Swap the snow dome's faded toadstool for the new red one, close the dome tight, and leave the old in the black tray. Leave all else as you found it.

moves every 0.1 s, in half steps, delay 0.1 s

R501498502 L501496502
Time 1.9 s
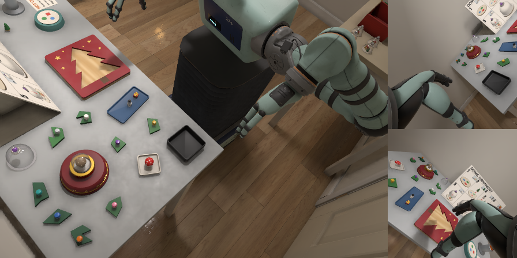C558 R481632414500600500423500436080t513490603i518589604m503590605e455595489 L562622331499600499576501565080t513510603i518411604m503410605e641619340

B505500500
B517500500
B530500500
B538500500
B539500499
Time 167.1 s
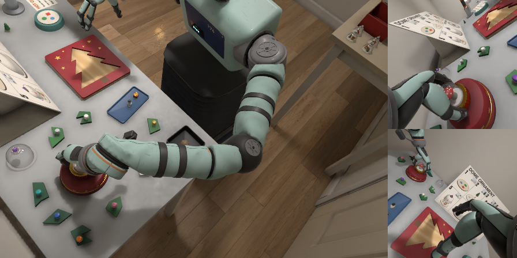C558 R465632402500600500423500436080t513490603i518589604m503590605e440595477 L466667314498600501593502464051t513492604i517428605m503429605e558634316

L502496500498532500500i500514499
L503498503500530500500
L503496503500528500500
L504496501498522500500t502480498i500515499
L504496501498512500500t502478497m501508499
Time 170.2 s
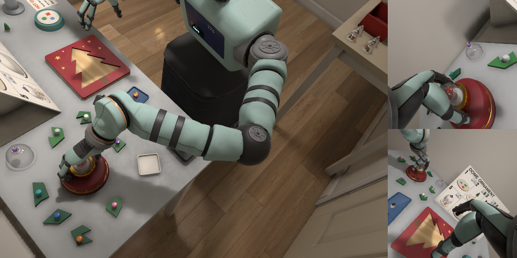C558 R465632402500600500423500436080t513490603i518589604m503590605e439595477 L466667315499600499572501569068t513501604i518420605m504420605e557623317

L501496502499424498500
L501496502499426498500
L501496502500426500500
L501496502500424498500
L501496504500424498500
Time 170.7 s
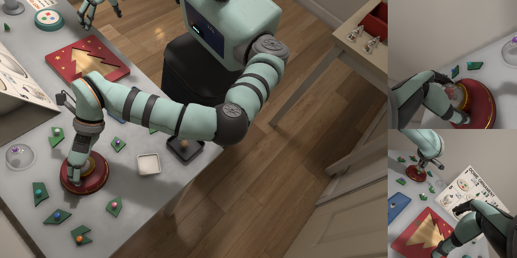C558 R465632402500600500423500436080t513490603i518589604m503590605e439595477 L465667314500600499500501600068t513501604i518420605m504420605e539616327

L501496504500436500500
L503496503500468500500
L503496503
hold
L504496501500500498500
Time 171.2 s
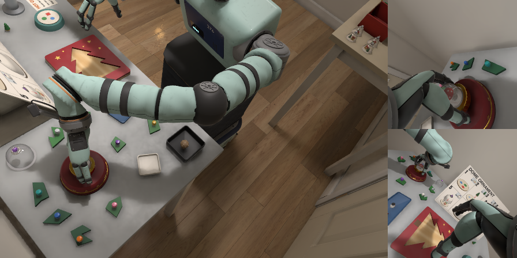C558 R465632402500600500423500436080t513490603i518589604m503590605e439595477 L464666314500600499465501594068t513501604i518420605m504420605e532614333

hold
hold
Lt500495500i500504500m500504500
Lt500490500i500510500m500510500
Lt500497500i500501500m500501500
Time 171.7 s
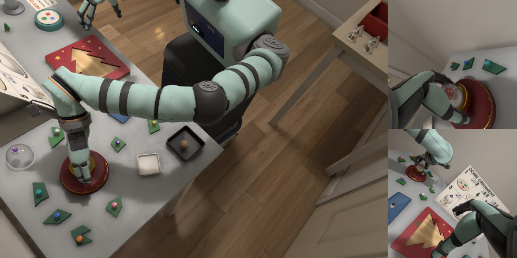C558 R465632402500600500423500436080t513490603i518589604m503590605e439595477 L464666314501600499465501594066t513500604i517421605m504421605e532614333

Lt500489500i500507500m500503499
Lt501479498i500514499m500507499
Lt502470495i500520498m500511499
hold
Lt502470493i499521497m500510498
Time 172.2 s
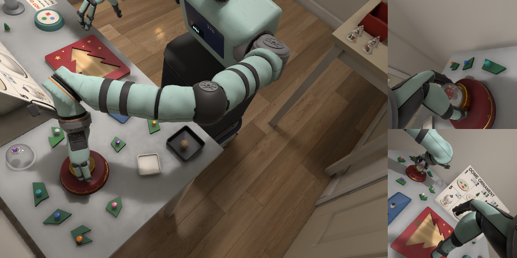C558 R465632402500600500423500436080t513490603i518589604m503590605e439595477 L464666314501600499465501594050t513491605i517428605m503429605e532614333

hold
Lt502472494i499520497
Lt501474495i500518498m500508499
L502496500500510502500t501479497i500515499m500506500
L502498500500534502500t501482498i500513499m500505500
L504498501500556500500t501484498i500511499
L504498501500562500500t501485498m501505499
L502498500500562500500t500484498
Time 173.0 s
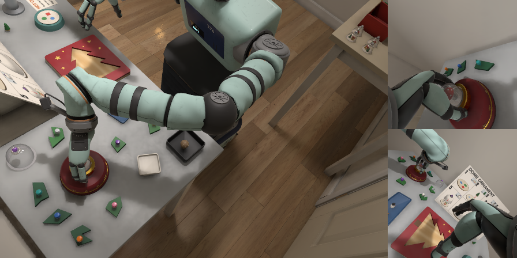C558 R465632402500600500423500436080t513490603i518589604m503590605e439595477 L465666314500600499494501600051t513492605i518428605m503428605e538615329

L502498500500564500500t500481498i499513499m501506499
L502498500500564500500t500479497i499514499
L504498501500560500500t501478497i499515499
L504498501502556500500t501477497m500507499
L502498500502554500500e535516484
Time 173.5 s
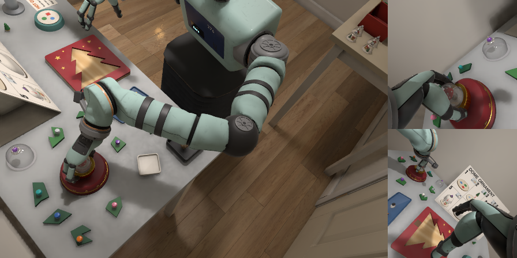C558 R465632402500600500423500436080t513490603i518589604m503590605e439595477 L465667315500600499556501583051t513492604i518428605m503429605e553622319

L502498500502550500500
L502498500502546500500
L502498500500544502500
L502498500500540502500
L502498500502536500500
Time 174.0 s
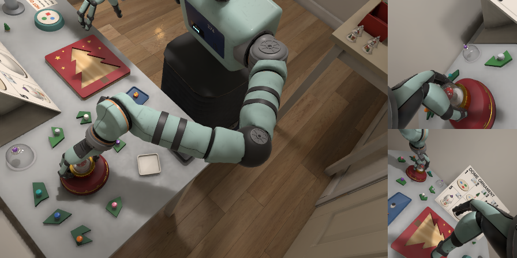C558 R465632402500600500423500436080t513490603i518589604m503590605e439595477 L466667315499600498584502554051t513492605i517428605m503429605e559625316

L502498500502532500500
L501498502500530500500
L502498500500528500500
L502498500500526500500
L501498502500524500500
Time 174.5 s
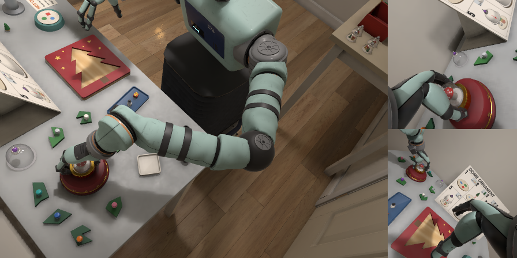C558 R465632402500600500423500436080t513490603i518589604m503590605e439595477 L466667314499600499596501527051t513492605i517428605m503429605e562628315

L501498502500524500500
L502498500500522500500
L502498500502522500500
L501498502500522500500
L501498502500522500500
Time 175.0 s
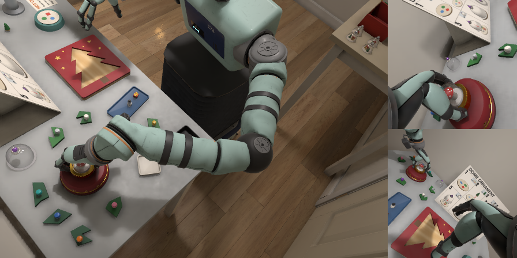C558 R466632402500600500423500436080t513490603i518589604m503590605e439595477 L466667314499600499600501503051t513492605i517428605m503429605e562631315

L501498502500522500500
L502498500500522500500
L501498502500522500500
L501498502500522500500t500478496m502506499
L501498502500522500500
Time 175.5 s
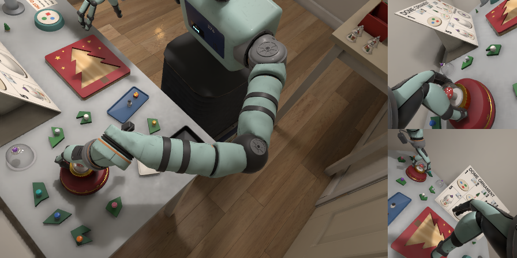C558 R466632402500600500423500436080t513490603i518589604m503590605e439595477 L466667314499600500598501481051t513492605i518428605m503429605e560633315

L501498502500522500500
L501498502500524500500
L502498500500524500500t500479497
L501498502500522500500
L501496502500522500500t499481498i499514499
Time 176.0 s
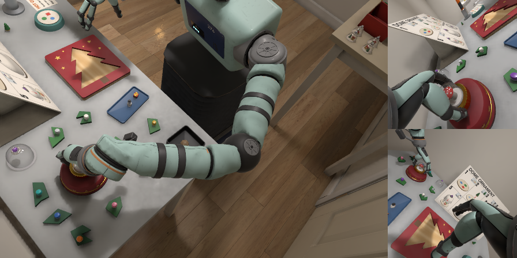C558 R465632402500600500423500436080t513490603i518589604m503590605e439595477 L466667314499600501592501462051t513492604i518428605m504428605e557634316

L501496502500522500500i499513499
L501498502498520500500
L501498502498514500500t497480497
L501498502500510500500t496478497i501515499
L501498502500508500500t496477496i501516498m500507499
